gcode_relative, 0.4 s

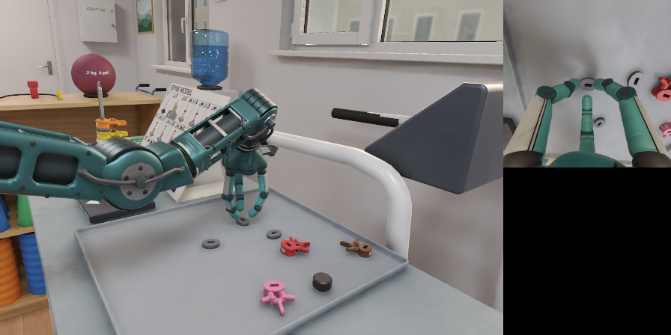R 672 148 901, 1 1 -100, -34 -94 -1, 26, tips 0 -22 157, 18 10 156, -18 10 157. Base. Camera 272 -439 1231, 55 77 -31, 82 -57 4

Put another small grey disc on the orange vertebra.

G91 G1 X0.0 Y0.0 Z0.0 A0.0 B0.0 C0.0 S147.8
M100 (thumb) 0.0 -41.2 -7.0
M100 (index) 34.1 19.5 -5.4
M100 (middle) -33.7 19.8 -6.4
